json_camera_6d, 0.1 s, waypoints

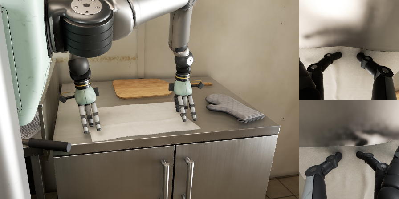R 133 51 1251, -2 92 39, 27 38 -89, 29, tips 0 -24 145, 23 101 131, 0 23 145, -23 102 129. L -237 83 1147, 9 90 42, -28 -38 88, 32, tips 0 26 145, 23 -102 129, 0 -24 145, -23 -102 129. Camera 521, 2 -93 -37
{"right": {"position": [0.133, 0.051, 1.251], "rotation": [0.962, -0.085, 0.260, 0.273, 0.377, -0.885], "gripper": 0.029, "thumb": [0.000, -0.024, 0.145], "index": [0.023, 0.101, 0.131], "middle": [0.000, 0.023, 0.145], "ring": [-0.023, 0.102, 0.129]}, "left": {"position": [-0.237, 0.083, 1.147], "rotation": [-0.956, 0.199, -0.216, -0.279, -0.382, 0.881], "gripper": 0.032, "thumb": [0.000, 0.026, 0.145], "index": [0.023, -0.102, 0.129], "middle": [0.000, -0.024, 0.145], "ring": [-0.023, -0.102, 0.129]}}

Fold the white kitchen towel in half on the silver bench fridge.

{"right": {"position": [0.134, 0.057, 1.252], "rotation": [0.962, -0.083, 0.261, 0.273, 0.372, -0.887], "gripper": 0.022, "thumb": [0.000, -0.020, 0.145], "index": [0.023, 0.103, 0.129], "middle": [0.000, 0.020, 0.146], "ring": [-0.023, 0.103, 0.129]}, "left": {"position": [-0.237, 0.088, 1.149], "rotation": [-0.957, 0.199, -0.212, -0.275, -0.381, 0.883], "gripper": 0.013, "thumb": [0.000, 0.020, 0.145], "index": [0.023, -0.102, 0.129], "middle": [0.000, -0.022, 0.146], "ring": [-0.023, -0.102, 0.129]}}
